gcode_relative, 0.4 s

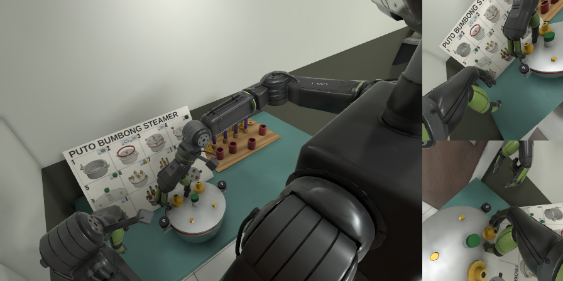R 405 192 924, 0 0 -100, 11 99 0, 48, tips 15 15 124, 24 78 126, 6 79 125, -10 42 60, -22 41 54. L 368 369 972, 0 0 -100, -93 36 0, 41, tips 15 -19 124, 23 -75 125, 6 -75 125, -10 -40 66, -22 -39 60. Base. Camera 11 356 1470, 61 -49 -62, -66 -75 -6

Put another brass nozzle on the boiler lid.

T1 G91 G1 X-0.2 Y-0.2 Z10.0 A0.0 B0.0 C0.0 S47.2
T1 M100 (thumb) -0.6 1.3 0.0
T1 M100 (ring) 0.1 0.1 1.2
T1 M100 (little) 1.1 -2.3 4.3
T2 G91 G1 X0.0 Y0.0 Z0.0 A0.0 B0.0 C0.0 S40.8
